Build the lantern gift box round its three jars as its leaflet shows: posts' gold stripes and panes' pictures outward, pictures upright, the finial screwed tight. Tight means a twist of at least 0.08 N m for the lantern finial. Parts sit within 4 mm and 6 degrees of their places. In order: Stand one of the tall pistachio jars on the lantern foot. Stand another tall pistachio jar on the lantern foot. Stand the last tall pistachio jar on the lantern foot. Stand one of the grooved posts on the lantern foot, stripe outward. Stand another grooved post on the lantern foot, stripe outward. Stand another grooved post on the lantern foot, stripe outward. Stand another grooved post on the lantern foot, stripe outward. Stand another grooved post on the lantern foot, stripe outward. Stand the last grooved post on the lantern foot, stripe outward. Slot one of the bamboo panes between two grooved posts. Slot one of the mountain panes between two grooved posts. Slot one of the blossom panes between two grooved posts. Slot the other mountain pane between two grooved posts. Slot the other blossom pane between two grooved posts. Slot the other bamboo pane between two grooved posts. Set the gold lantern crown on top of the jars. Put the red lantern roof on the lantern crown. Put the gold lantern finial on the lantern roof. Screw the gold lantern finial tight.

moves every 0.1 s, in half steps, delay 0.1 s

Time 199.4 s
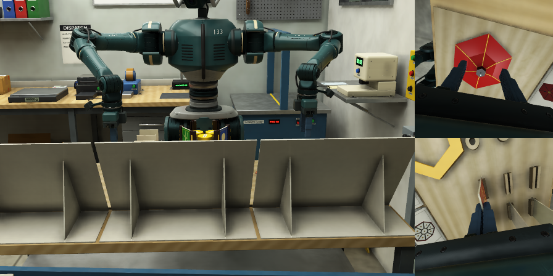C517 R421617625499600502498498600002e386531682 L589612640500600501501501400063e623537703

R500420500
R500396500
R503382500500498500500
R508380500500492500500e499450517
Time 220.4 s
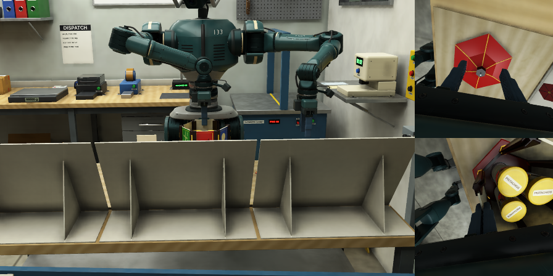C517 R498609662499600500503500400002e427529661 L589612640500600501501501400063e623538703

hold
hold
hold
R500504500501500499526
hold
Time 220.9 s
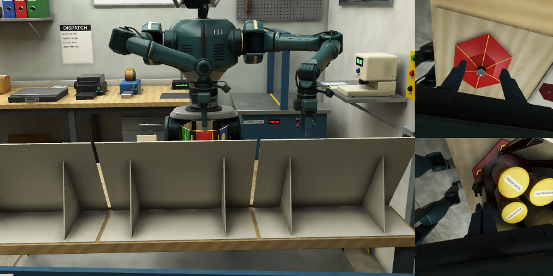C517 R498609662500600500503500400002e427530661 L589612640500600501501501400063e623538703

hold
hold
hold
hold
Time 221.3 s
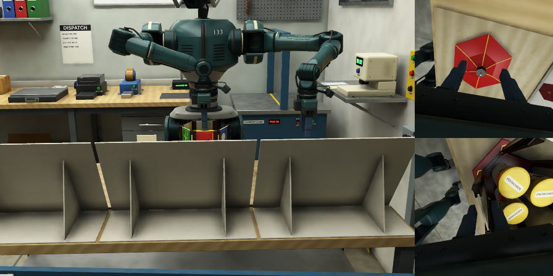C517 R498610662500600501503501400028e427530661 L589612640500600501501501400063e623538703

R500482500
R500452500
R496434498499500501500
R486436494
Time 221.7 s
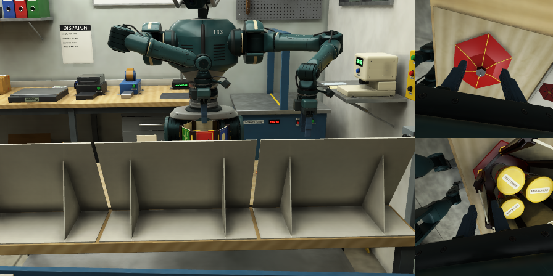C517 R497601661500600500502500400028e425526662 L589612640500600501501501400063e623538703

R464452487
R435468476
R410490466
R393508462e406504536
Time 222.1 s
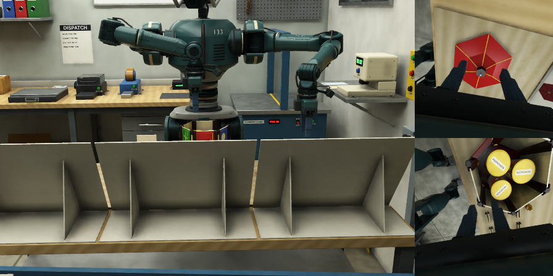C517 R485594657500600500503500400028e412523666 L589612640500600501501501400063e623538703

R386522460e409510542
R387528459
R392536461
R396542462
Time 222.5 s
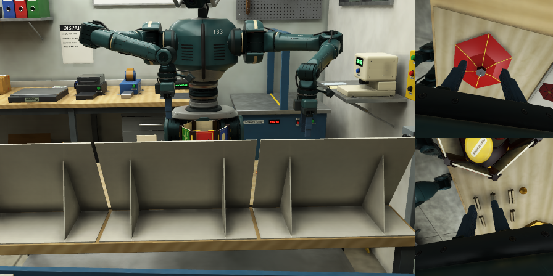C517 R463599649500600500503500400028e397525674 L589612640500600501501501400063e623537703

R412544469
R439544477
R467534487
R486516494
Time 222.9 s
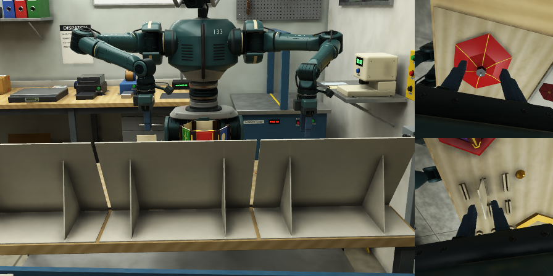C517 R446609644500600501503501400028e386532682 L589612640500600501501501400063e623537703

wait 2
R501500501
hold
R501510501
R501526501
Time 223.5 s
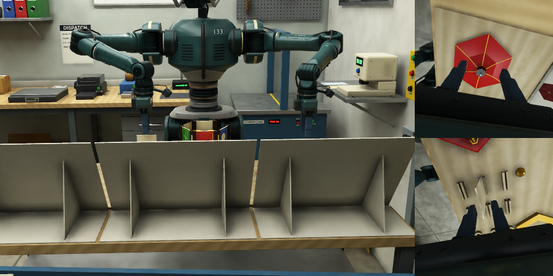C517 R446609643500600501503501400028e386532682 L589612640500600501501501400063e623537703

R501536501
R500538500e510510491
R500530500
hold
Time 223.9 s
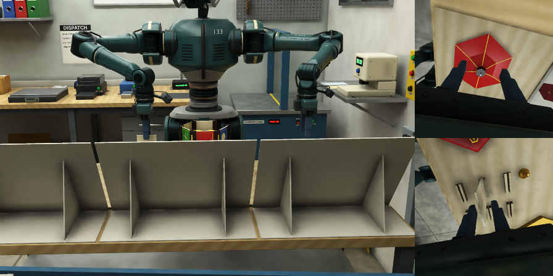C517 R446617644499600501503501400028e387534680 L589612640500600501501501400063e623538703

R500502500
hold
hold
R500500500501500501472
hold
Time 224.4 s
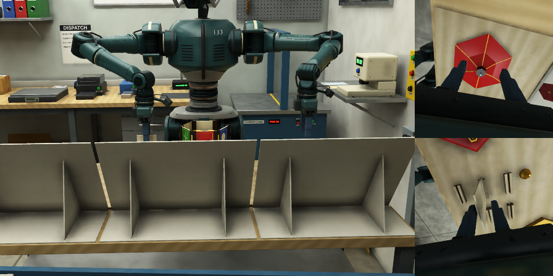C517 R446618644500600501503501400028e387535680 L589612640500600501501501400063e623538703

hold
hold
hold
hold
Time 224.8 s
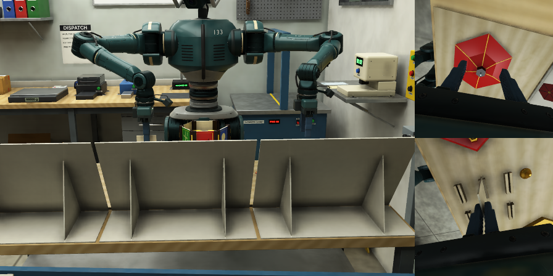C517 R446618644499600501503501400003e388535680 L589612640500600501501501400063e623538703

R500484500
R500452500
R500418500
R500394500
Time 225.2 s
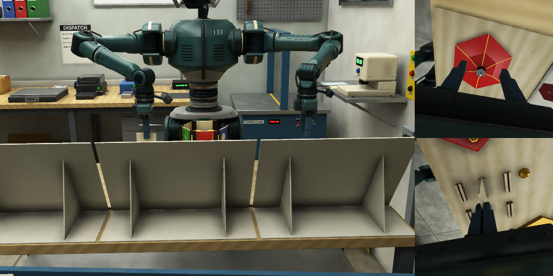C517 R446611644499600501503501400002e386531682 L589612640500600501501501400063e623538703

R500380500
R501376499500500500500e495450515
R506380500500502500500e502448511
R513390502500506500500e513450505
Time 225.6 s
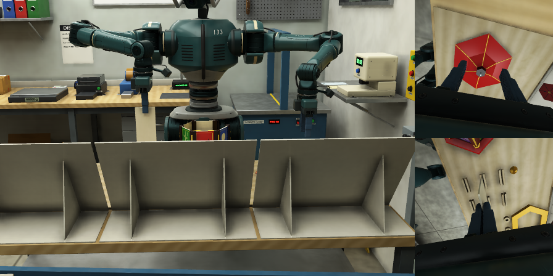C517 R446585643499600500502500400002e385520685 L589612640500600501501501400063e623537703

R530406503500514500500
R552424507500522500500
R577446511500532500500
R601466514500544500500
